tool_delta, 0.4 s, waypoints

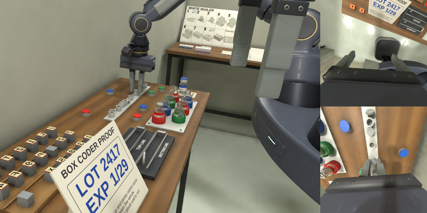R -56 322 922, 0 100 0, -96 0 28, 18. L 108 70 301, 0 100 0, 4 0 100, 110. Camera 353, 3 38 92, 100 -9 0

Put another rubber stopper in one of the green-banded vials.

R500500497500500500497 L500500500500500500500
